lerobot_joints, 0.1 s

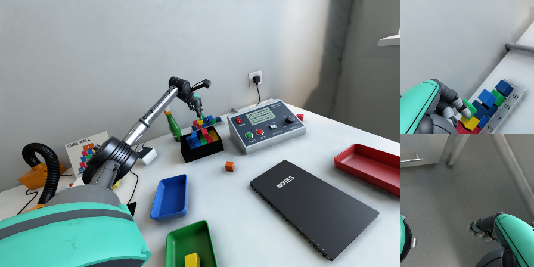R joints 51 109 -111 140 -17 -32 97, 168 -340 517, -33 0 -94, 94 0 -33, 96, tips 15 -12 123, 21 106 124, 4 106 125, -13 107 122, -28 104 102. L joints 89 72 -46 74 52 -73 34, 646 598 857, 8 7 -99, -79 -60 -11, 19, tips 15 -23 124, 16 -71 125, 7 -44 74, -10 -41 66, -21 -39 60. Torso joints 79. Base. Head 48 15. Camera 232 69 1119, 51 72 -48, 69 -67 -28
{"right_j1.pos": 50.9, "right_j2.pos": 108.7, "right_j3.pos": -111.4, "right_j4.pos": 140.0, "right_j5.pos": -16.6, "right_j6.pos": -32.2, "right_j7.pos": 97.3, "right_grip.pos": 100, "right_thumb_x.pos": 15.0, "right_thumb_y.pos": -12.0, "right_thumb_z.pos": 123.1, "right_index_x.pos": 21.1, "right_index_y.pos": 105.7, "right_index_z.pos": 124.2, "right_middle_x.pos": 3.9, "right_middle_y.pos": 106.2, "right_middle_z.pos": 125.3, "right_ring_x.pos": -12.5, "right_ring_y.pos": 106.7, "right_ring_z.pos": 121.6, "right_little_x.pos": -28.2, "right_little_y.pos": 104.4, "right_little_z.pos": 102.2, "left_j1.pos": 88.5, "left_j2.pos": 71.6, "left_j3.pos": -46.1, "left_j4.pos": 74.0, "left_j5.pos": 52.4, "left_j6.pos": -72.6, "left_j7.pos": 34.2, "left_grip.pos": 20, "left_thumb_x.pos": 15.2, "left_thumb_y.pos": -23.1, "left_thumb_z.pos": 123.9, "left_index_x.pos": 15.5, "left_index_y.pos": -70.8, "left_index_z.pos": 125.4, "left_middle_x.pos": 6.5, "left_middle_y.pos": -43.7, "left_middle_z.pos": 74.3, "left_ring_x.pos": -10.2, "left_ring_y.pos": -40.6, "left_ring_z.pos": 66.2, "left_little_x.pos": -21.4, "left_little_y.pos": -38.8, "left_little_z.pos": 59.7, "t1.pos": 78.8, "forward.pos": 0.0, "left.pos": 0.0, "turn_left.pos": 0.0, "pan.pos": 47.9, "tilt.pos": 15.0}

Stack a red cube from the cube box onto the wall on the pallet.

{"right_j1.pos": 50.9, "right_j2.pos": 108.7, "right_j3.pos": -111.4, "right_j4.pos": 140.0, "right_j5.pos": -16.6, "right_j6.pos": -32.2, "right_j7.pos": 97.3, "right_grip.pos": 100, "right_thumb_x.pos": 14.9, "right_thumb_y.pos": -11.9, "right_thumb_z.pos": 123.1, "right_index_x.pos": 21.1, "right_index_y.pos": 105.6, "right_index_z.pos": 124.3, "right_middle_x.pos": 3.9, "right_middle_y.pos": 106.2, "right_middle_z.pos": 125.3, "right_ring_x.pos": -12.6, "right_ring_y.pos": 106.7, "right_ring_z.pos": 121.6, "right_little_x.pos": -28.2, "right_little_y.pos": 104.3, "right_little_z.pos": 102.2, "left_j1.pos": 83.0, "left_j2.pos": 79.3, "left_j3.pos": -44.4, "left_j4.pos": 82.4, "left_j5.pos": 63.5, "left_j6.pos": -67.2, "left_j7.pos": 27.3, "left_grip.pos": 20, "left_thumb_x.pos": 15.4, "left_thumb_y.pos": -23.5, "left_thumb_z.pos": 123.9, "left_index_x.pos": 15.5, "left_index_y.pos": -70.7, "left_index_z.pos": 125.3, "left_middle_x.pos": 6.5, "left_middle_y.pos": -43.7, "left_middle_z.pos": 74.5, "left_ring_x.pos": -10.3, "left_ring_y.pos": -40.8, "left_ring_z.pos": 65.6, "left_little_x.pos": -21.5, "left_little_y.pos": -39.0, "left_little_z.pos": 60.0, "t1.pos": 78.8, "forward.pos": -0.1, "left.pos": 0.2, "turn_left.pos": 0.0, "pan.pos": 47.8, "tilt.pos": 15.1}
